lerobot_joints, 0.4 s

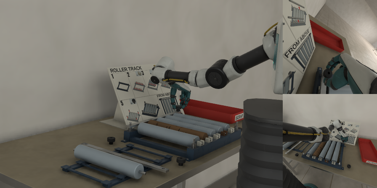R joints 48 29 36 -16 -100 109, 435 -610 93, 0 0 -100, -71 -71 0, 28, tips 15 22 125, 24 65 126, 6 65 126, -10 40 66, -22 39 60. Torso joints 430. Base. Camera 189 1366 532, 21 -96 -19, -97 -22 5
{"j1.pos": 47.6, "j2.pos": 29.4, "j3.pos": 35.6, "j4.pos": -15.5, "j5.pos": -100.1, "j6.pos": 109.1, "grip.pos": 29, "thumb_x.pos": 15.0, "thumb_y.pos": 21.9, "thumb_z.pos": 124.8, "index_x.pos": 24.0, "index_y.pos": 65.0, "index_z.pos": 125.8, "middle_x.pos": 6.3, "middle_y.pos": 65.4, "middle_z.pos": 125.6, "ring_x.pos": -10.0, "ring_y.pos": 40.2, "ring_z.pos": 66.1, "little_x.pos": -21.6, "little_y.pos": 39.0, "little_z.pos": 59.9, "t1.pos": 429.7, "forward.pos": 0.0, "left.pos": 0.0, "turn_left.pos": 0.0}

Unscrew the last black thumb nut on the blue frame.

{"j1.pos": 47.7, "j2.pos": 29.4, "j3.pos": 35.5, "j4.pos": -15.6, "j5.pos": -100.1, "j6.pos": 109.1, "grip.pos": 9, "thumb_x.pos": 19.0, "thumb_y.pos": 63.8, "thumb_z.pos": 107.6, "index_x.pos": 21.2, "index_y.pos": 43.8, "index_z.pos": 117.9, "middle_x.pos": 5.5, "middle_y.pos": 45.2, "middle_z.pos": 116.3, "ring_x.pos": -10.0, "ring_y.pos": 40.2, "ring_z.pos": 63.1, "little_x.pos": -20.6, "little_y.pos": 39.0, "little_z.pos": 56.9, "t1.pos": 429.7, "forward.pos": -0.1, "left.pos": -0.1, "turn_left.pos": 0.0}
